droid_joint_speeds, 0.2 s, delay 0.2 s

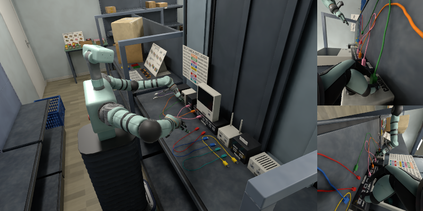R joints 85 92 -106 132 21 -23 29, 439 -258 116, 67 -17 -72, 25 97 0, 18, tips 13 18 104, 13 60 105, 5 36 63. L joints 50 34 -31 63 102 -68 -75, 629 165 42, 57 -7 -82, 9 100 -1, 8, tips 16 -24 104, 13 -53 105, 6 -37 52. Torso joints 387. Base. Camera -10 -1087 882, 27 80 -53, 93 -36 -7

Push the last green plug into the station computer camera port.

[0.00, 0.00, 0.00, 0.00, 0.00, 0.00, 0.00, 0.78, 0.000, 0.000, 0.000, 0.000, 0.000, 0.000, 0.000, 0.000, 0.000, -0.06, 0.09, -0.01, 0.22, -0.03, -0.01, 0.15, 0.82, -0.006, -0.003, 0.000, 0.000, 0.008, 0.003, 0.000, 0.004, 0.014, 0.000, 0.000, 0.000, 0.00]
